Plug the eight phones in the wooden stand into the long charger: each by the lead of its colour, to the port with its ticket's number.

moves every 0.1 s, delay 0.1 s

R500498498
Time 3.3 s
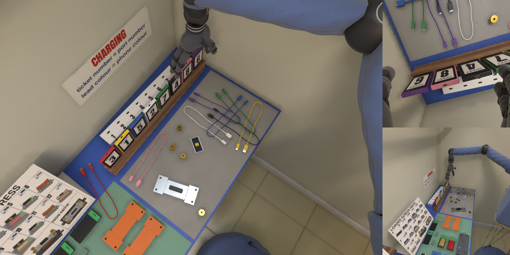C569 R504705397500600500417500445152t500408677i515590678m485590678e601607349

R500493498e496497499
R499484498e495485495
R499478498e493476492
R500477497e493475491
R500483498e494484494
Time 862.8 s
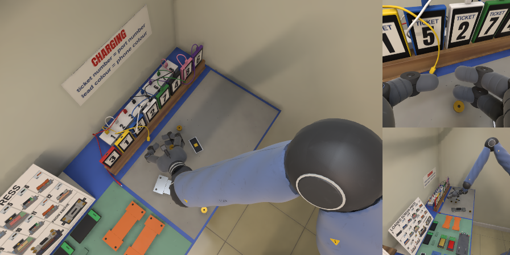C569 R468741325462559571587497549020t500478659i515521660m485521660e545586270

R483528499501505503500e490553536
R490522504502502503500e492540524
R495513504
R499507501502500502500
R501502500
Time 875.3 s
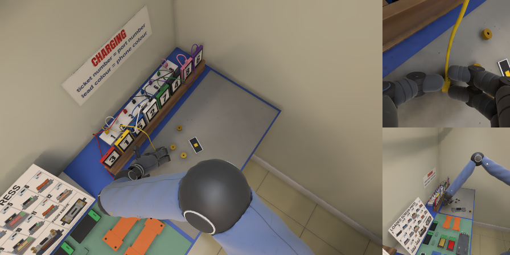C569 R465761320528578556592462508005t500484659i515510661m485514660e511608260

Ri500494499
Rt500502499i500499498m500498499
Rt500504498i500499498m500497498
Rt500505498m500496498
Ri500499499m500497499
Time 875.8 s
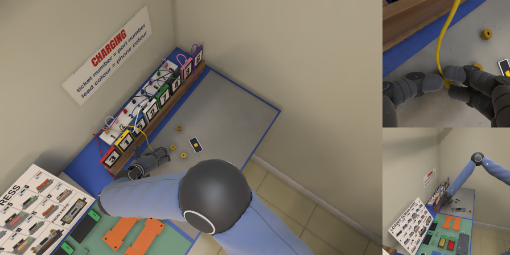C569 R465761320528578556592462508000t500486657i515505659m485512659e511608260

Rt500503499i500498499
Rm500498500
Rt500501500i500499500m500500501
hold
hold
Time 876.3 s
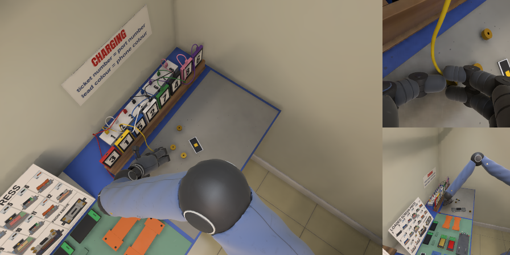C569 R465761320528578556592462508000t500488657i515505659m485510659e511608260

R501496499i500498500
R501493499500499501500m500499500
R501488499499497502500
R502483499498493504500t500502500e517485506
R502478498496487507500e525470501
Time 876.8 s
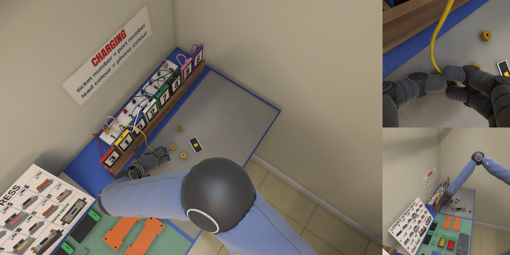C569 R465758320525579556592463511000t500488658i515504660m485509659e516603262

R502478496496484508500t500502499i500498499m500499500e530466501
R502481496497487507500t500503499i500497499e533481515
R502489497498492505500m500499500e530497524
R501496499499496502500e516505517
Rt500503498i500496498m500498499e503505506
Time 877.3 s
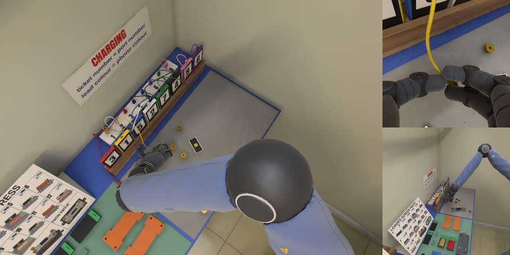C569 R465750319504584555591475532000t500489658i515504660m485508659e531593267

hold
Rt500503498
hold
hold
R502498501
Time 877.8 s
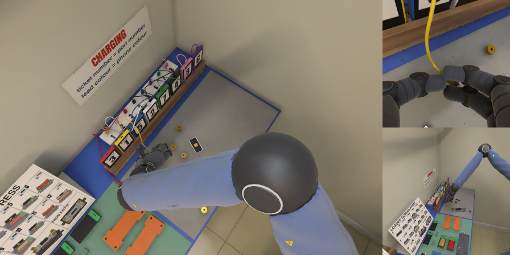C569 R465750319504583555591475533000t500489658i515504660m485507658e532593267

hold
hold
hold
R502500498497503502500
R503502497493506504500
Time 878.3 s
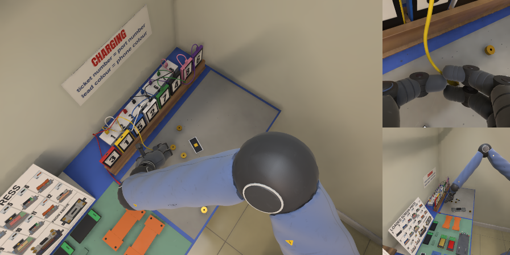C569 R465750319504584554592476531000t500489658i515504660m485507658e533593268

R504505497487511507500
R504508496481516509500
R504511495478520509500t500504498
R503512495477521508500
R502512496478520506500
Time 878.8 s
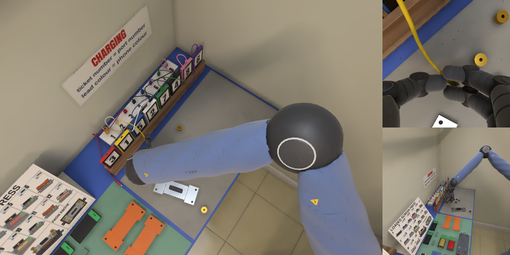C569 R466756316502597523600497507000t500490658i515504660m485507658e551603286

R502513499481518504500i500495498
R501512500486513502500
R500509500492508501500
R500505500496504501500m500499500
R501501500
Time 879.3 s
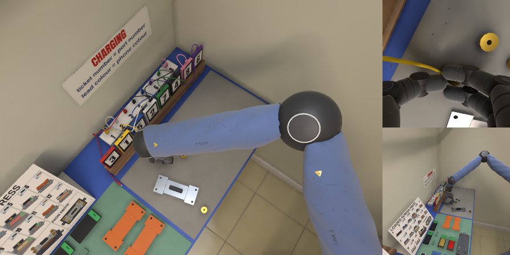C569 R466763316500600500599500486000t500489658i515504660m485507658e559615296

hold
R501499499
hold
hold
hold
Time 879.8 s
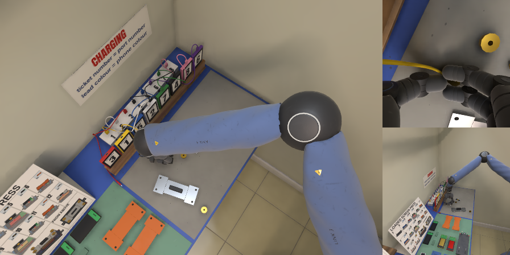C569 R466763316500600500599500485000t500489658i515504660m485506658e559615296

hold
hold
R501498498
hold
hold
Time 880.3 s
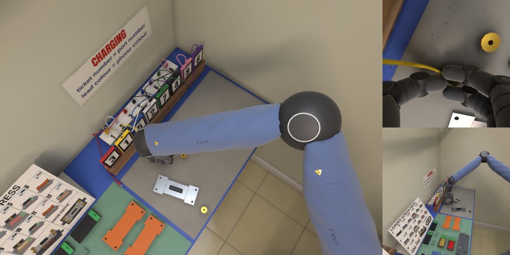C569 R466763316500600500599500485000t500489658i515504660m485506658e559615296

hold
Rt500502498i500497498m500501500
Rt500496499i500506499m500508501
Rt500489501i500514500m500514502
Rt500486503i500513500m500515502
Rt500490501i500514501
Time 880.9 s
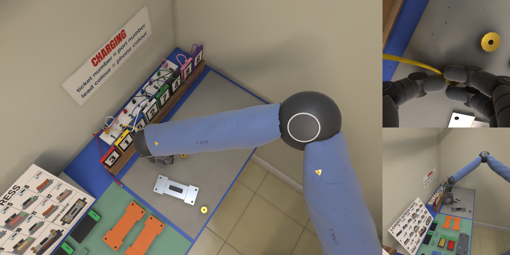C569 R466763316500600500599500485008t500483659i515512660m485515660e559615296

hold
hold
Ri500502500
hold
hold
hold
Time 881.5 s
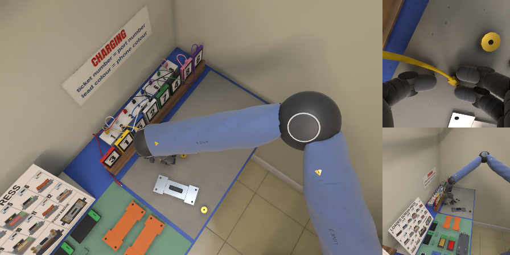C569 R466763316500600500599500485025t500475659i515523660m485523660e559615296

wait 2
R501496499
R501494499
R502491499501498500500
R503490498501493499500
R503489497502485498500
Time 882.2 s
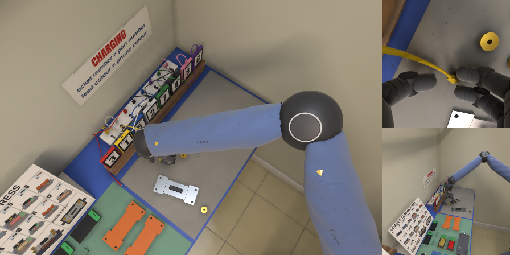C569 R466761315500600501599500488025t500475659i515523660m485523660e559613295

R504489495503476497500
R506489494504469495500
R507491494504471495500
R505493496503479497500
R504495498501487498500
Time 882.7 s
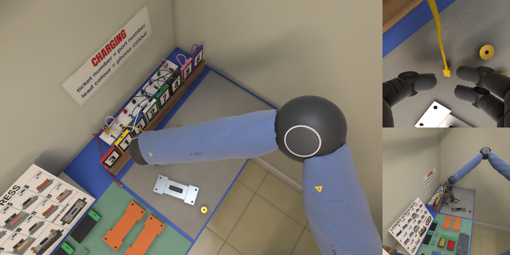C569 R468757313505600508594492533025t500475659i515523660m485523660e551601285

R502497499
hold
hold
hold
R501498499504500500500t500502499i500499499m500499499
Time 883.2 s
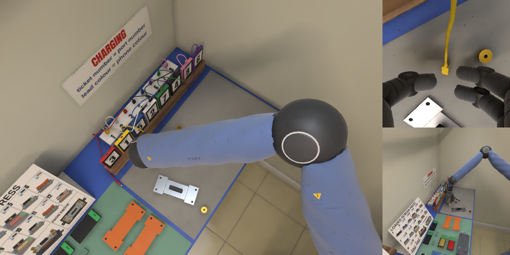C569 R469756313506599508591491540025t500475659i515523660m485523660e550601284

R500499499510499499500t500504499i500497499m500497499
R498501498518499498500t500501500i500499500m500499500
R498503498524499497500t500502499i500498499m500498499
R497503498526499496500t500503499i500497499m500497499
R497504499525498496500t500499500i500499500m500499500e451514474
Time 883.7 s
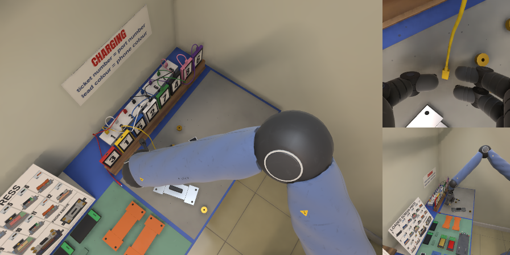C569 R468757314509593536590477537020t500478658i515521659m485521659e533597271

R499505501520498498500t500501500i500499500m500499500e462519485
R501506504513499499500t500500501i500500501m500500501e472516489
R502506504t500502500i500499500m500499500
R502506503502500500500t500499501i500501501m500501501
R503503503t500500501i500500501m500500501
